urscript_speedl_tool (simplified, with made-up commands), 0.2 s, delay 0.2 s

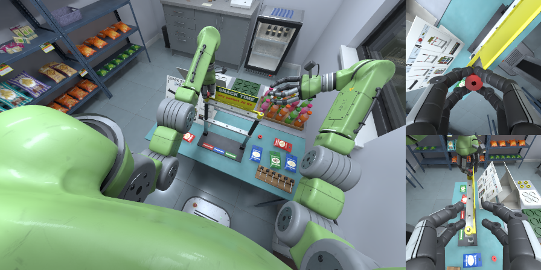R 297 396 441, -74 57 34, 41 0 91, 30, tips 19 -23 146, 18 23 147, -18 23 147, -18 -23 147. L 20 500 547, 0 100 0, 23 0 -97, 0, tips 19 7 145, 18 -8 146, -18 -9 146, -18 11 146. Base. Camera 917, 0 86 51, 100 0 0

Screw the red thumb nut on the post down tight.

right: speedl(in_tool([0.000, 0.000, 0.000, 0.00, 0.00, 0.00]), a=5)
right: rq_move(193)
right: set_thumb([0.000, 0.000, 0.000])
right: set_index([0.000, 0.000, 0.000])
right: set_middle([0.000, 0.000, 0.000])
right: set_ring([0.000, 0.000, 0.000])
left: speedl(in_tool([0.003, -0.002, 0.000, -0.01, -0.01, 0.48]), a=5)
left: rq_move(255)
left: set_thumb([0.000, 0.000, 0.000])
left: set_index([0.000, 0.000, 0.000])
left: set_middle([0.000, 0.000, 0.000])
left: set_ring([0.000, 0.000, 0.000])
set_base([0.000, 0.000, 0.00])
